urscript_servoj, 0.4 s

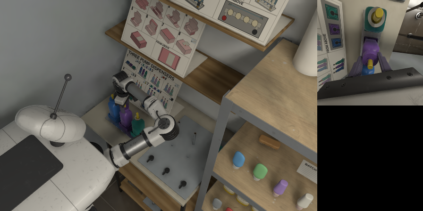R joints 32 109 -84 116 -70 87 -27, 617 204 180, 0 0 -100, -93 -36 0, 42. Torso joints 591. Base. Camera 5 -603 1423, 46 43 -78, 67 -74 -1
servoj([0.5611, 1.8965, -1.4670, 2.0182, -1.2296, 1.5170, -0.4726])
rq_move(157)
set_torso([0.591])
set_base([0.000, 0.000, 0.0000])

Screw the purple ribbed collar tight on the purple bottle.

servoj([0.5626, 1.8905, -1.4676, 2.0239, -1.2391, 1.5152, 0.3953])
rq_move(171)
set_torso([0.592])
